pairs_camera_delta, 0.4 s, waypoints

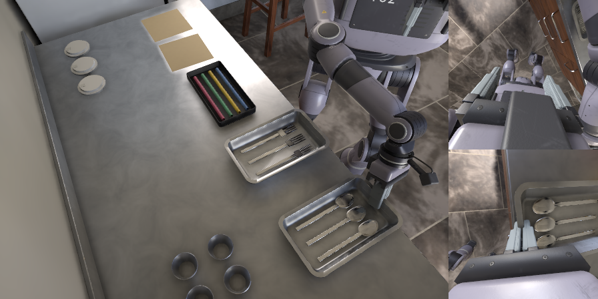R 379 127 789, -3 84 54, -81 29 -51, 7. L 478 -272 736, 4 56 83, -95 -23 20, 94. Camera 764, -4 -56 -83

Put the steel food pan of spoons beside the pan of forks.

R: position x=-1 y=+1 z=+0 rotation rx=-0.1 ry=+0.2 rz=+0.6 grip=+25 | L: position x=+0 y=-1 z=+0
